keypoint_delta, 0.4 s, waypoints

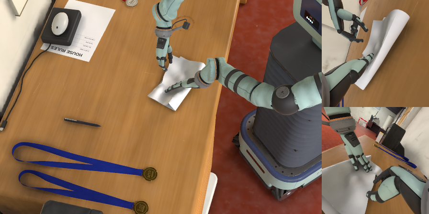R -61 1457 1011, 22 97 -12, -46 -1 -89, 13, tips 13 25 104, 13 63 105, 5 37 62. L 13 1500 881, -5 94 -34, 91 -9 -40, 25, tips 47 -87 63, 22 -120 82, 4 -129 86. Camera 2253, -5 87 49, 100 6 0

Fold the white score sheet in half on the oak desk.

R440515488550474461555474475t500503500i500493500m500501500 L498501500497500501506500497t500500500i500501501m500500499
